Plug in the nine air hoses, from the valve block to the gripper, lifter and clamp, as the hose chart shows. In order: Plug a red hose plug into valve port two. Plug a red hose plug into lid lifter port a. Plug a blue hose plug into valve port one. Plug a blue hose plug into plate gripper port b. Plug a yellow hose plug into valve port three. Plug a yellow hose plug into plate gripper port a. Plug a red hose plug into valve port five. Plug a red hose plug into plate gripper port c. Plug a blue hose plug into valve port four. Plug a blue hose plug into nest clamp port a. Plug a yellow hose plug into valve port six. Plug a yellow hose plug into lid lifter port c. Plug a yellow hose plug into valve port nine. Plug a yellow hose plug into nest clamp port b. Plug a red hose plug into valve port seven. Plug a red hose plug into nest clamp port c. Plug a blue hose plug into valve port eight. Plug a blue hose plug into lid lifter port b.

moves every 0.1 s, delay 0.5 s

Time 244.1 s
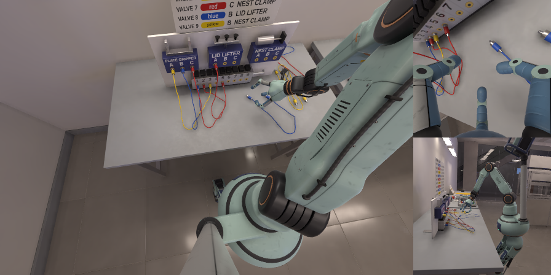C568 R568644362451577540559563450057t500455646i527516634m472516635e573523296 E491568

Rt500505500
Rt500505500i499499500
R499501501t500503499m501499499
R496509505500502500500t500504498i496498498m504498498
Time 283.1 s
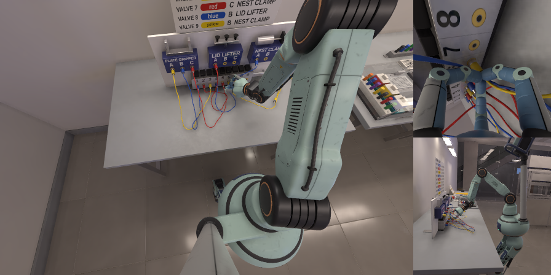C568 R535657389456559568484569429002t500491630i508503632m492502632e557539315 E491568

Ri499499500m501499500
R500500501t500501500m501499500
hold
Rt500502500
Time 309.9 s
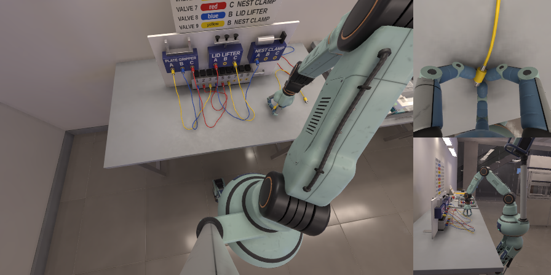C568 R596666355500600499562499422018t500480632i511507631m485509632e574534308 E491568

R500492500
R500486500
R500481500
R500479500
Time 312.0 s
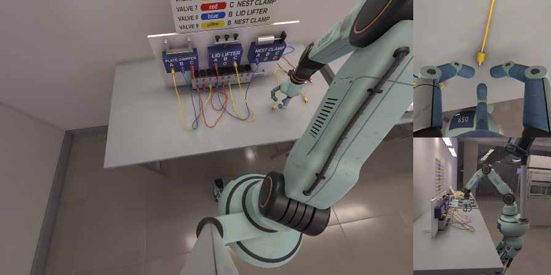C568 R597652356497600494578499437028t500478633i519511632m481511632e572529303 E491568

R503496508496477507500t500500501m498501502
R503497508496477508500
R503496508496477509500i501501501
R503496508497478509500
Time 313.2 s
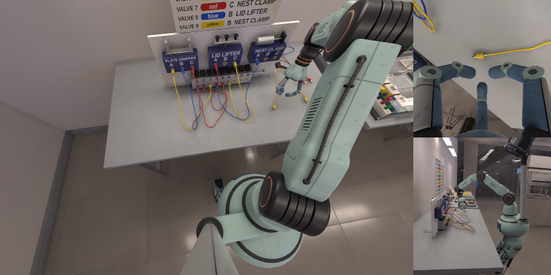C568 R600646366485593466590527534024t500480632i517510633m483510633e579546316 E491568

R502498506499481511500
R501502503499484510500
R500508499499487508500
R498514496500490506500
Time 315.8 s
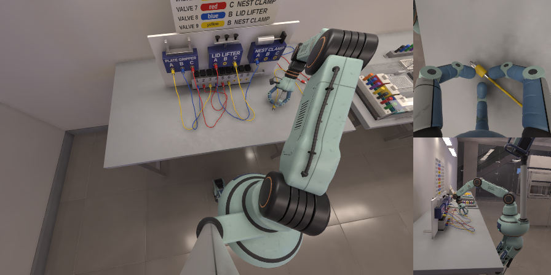C568 R597663360479584451533554578024t500480632i517510633m483510633e582563324 E491568

R500504500
Rt500505500i496498500m505498500
hold
Rt500500501i496498500m505498500
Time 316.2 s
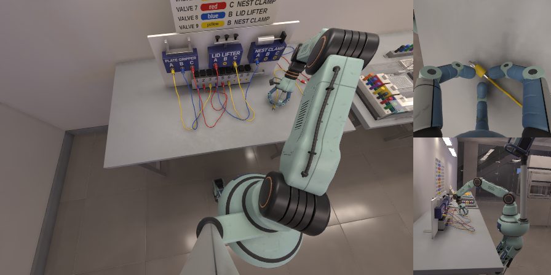C568 R597664360480585452533552579024t500480632i517510633m483510633e582562324 E491568

Rt500499500i496498500m505497500
Ri496498500m504497500
Ri496498500m504497500
Ri496497500m505497500
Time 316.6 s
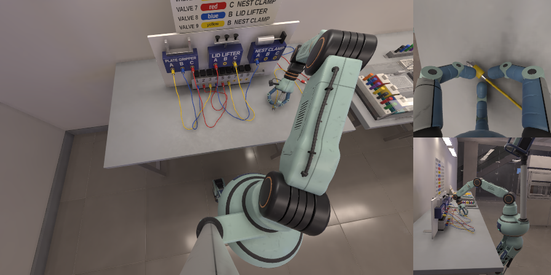C568 R597665360480585452533552579020t500481633i516509632m485509633e582563325 E491568

Ri496497500m501500499
R500502500t500502500i499499499m502499498
Rt500505498i495498496m506497495
Ri495498496
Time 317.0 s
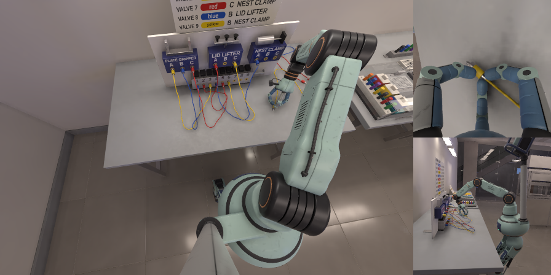C568 R597665360480585452533552579013t500481632i511507632m490506633e582563324 E491568

Rt500505498
hold
hold
R500497500
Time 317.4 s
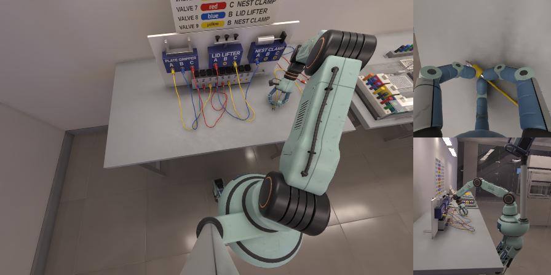C568 R597665361480585452533552579011t500480633i510505633m491505633e582563325 E491568

R500493499
R500489499t500502500i494498497m506497497
R500485499t500502500i493498496m507497496
R500481498500503501500t500503499i493497495
R500480495500506502500t500504499i491497494m509496494
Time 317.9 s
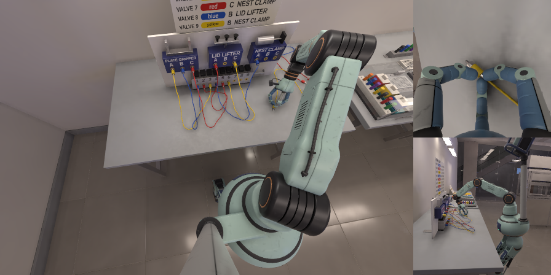C568 R597665361480585452533552579008t500484631i509505632m492504632e582563325 E491568

R501481491501510504500i491496494
R501484488502514505500t500504499i490496493m510495493
R502487485503519505500t500503499i489496493m511496493
R501489483503522506500
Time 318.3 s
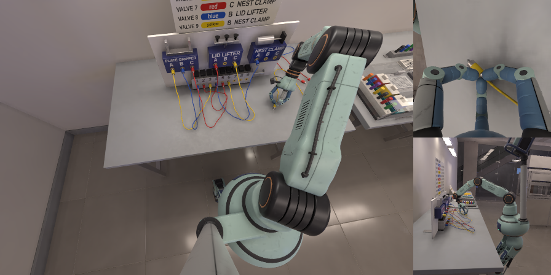C568 R597661360480585452533552579006t500486631i509504633m492503633e581560323 E491568

R501489482502523507500t500503499i488496493m512496492
R501490482502523506500
R501490483502523506500i488497493m512497493
R501490484501523506500
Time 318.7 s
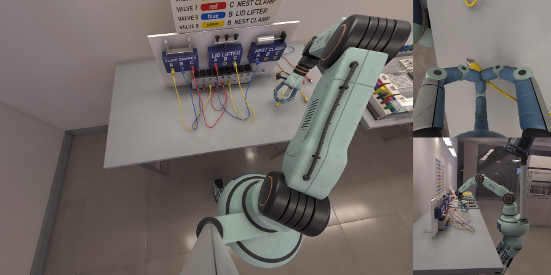C568 R597653357469585457542552574003t500489630i509502632m492501632e584552318 E491568

R500491484500524506500m512496492
R498491484500524506500t500502499i490498493m511497493
R496492485500523505500t500501500i491499495m509498495
R493492487499523506500t500502499i490498493m511497493
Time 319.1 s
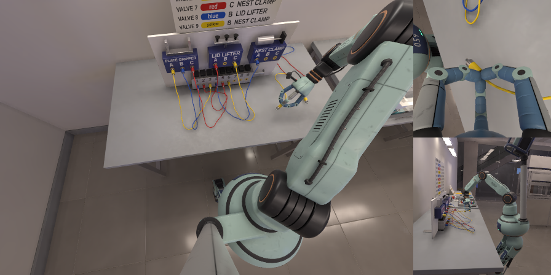C568 R597648350450583475560554559002t500490630i509501633m493501633e589543309 E491568

R487494490498523506500i491499495m509498495
R483495493498523506500t500502499
R480496494497523507500
R478496495496522507500m510498494
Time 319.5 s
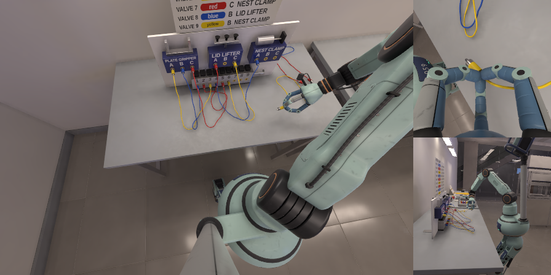C568 R597644343437578497572560535002t500490630i509501633m493501633e592535300 E491568

R476497496496522507500i490498494
R476497497496523506500
R477498500495523506500
R478500504494522506500
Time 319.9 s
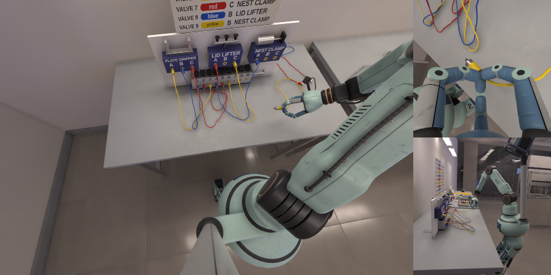C568 R591641339433572518574567507002t500490631i509501634m493501634e591528293 E491568

R481504511494522505500
R484507518494522504500t500502499m510497494
R487509525494523504500t500503499i489497493m511497493
R489511531494523504500t500504498i488497492m512496492
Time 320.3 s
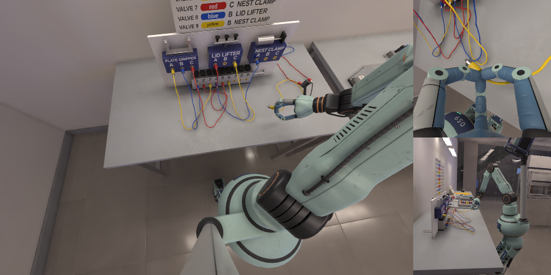C568 R581639338436567537565573479002t500490631i509501634m493501634e586523288 E491568

R489513534494522504500t500505497i486496491m514495490
R489513535494522504500t500506496i485495489m515494489
R488513536495523504500i484494488m516494488
R488514537495522504500t500507495i483494487m517493487
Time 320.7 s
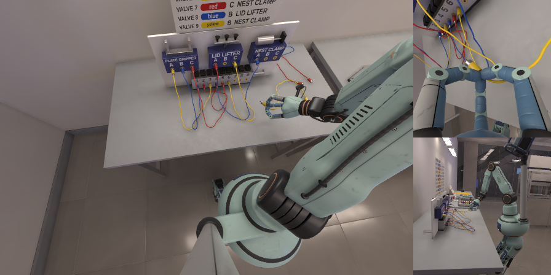C568 R573641343446566551547575453002t500490631i509501634m493501634e580520288 E491568

R489516540496517503500
R491515541498511502500
R493514536499506501500
R494511529
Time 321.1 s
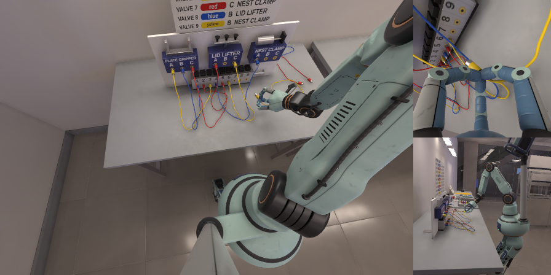C568 R569646358460569561522572434001t500490631i508501634m493501634e574522295 E491568

R495508522
R497506515
R498502508t500506496i485495489m515494489
Rt500505497i487496491m514495491
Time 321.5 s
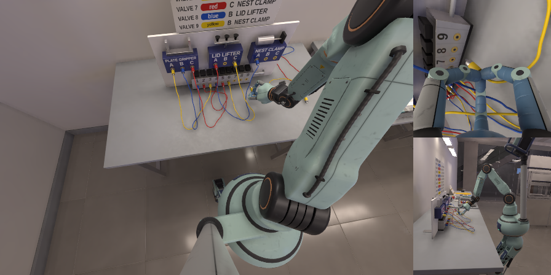C568 R564653375473571565500568426001t500490631i508501634m493501634e568528304 E491568

hold
hold
Rm514495490
hold
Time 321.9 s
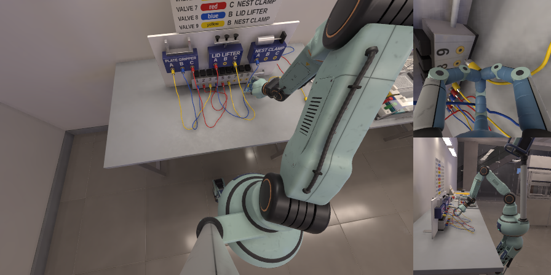C568 R562657385474571565498567426001t500490631i508501634m493501634e566533310 E491568

R501500502500502500500i486496490
R501500504500503500500
R500500505500504500500
R500499506500504500500
